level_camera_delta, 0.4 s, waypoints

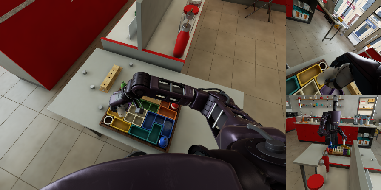R -100 536 224, 1 100 -1, -100 1 -1, 28, tips 13 16 105, 20 57 105, 4 57 106, -8 36 47, -18 35 43. Base. Camera 699, 0 88 48, 100 0 0

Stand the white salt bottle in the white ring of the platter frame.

R417545494500486500485t502525493i498488497m501488495r500500500l501499501 B500500500
